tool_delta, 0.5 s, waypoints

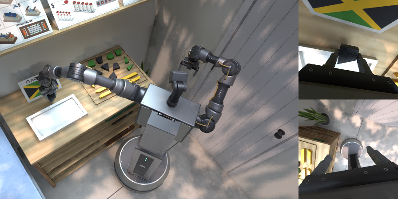R 517 1300 1095, 0 100 0, 93 0 -36, 110. L -454 1482 888, 1 100 1, 77 -1 63, 54. Base. Camera 1574, 15 84 53, 98 -17 0

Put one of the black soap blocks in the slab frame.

R500500500 L372361506501500499496 B500500500
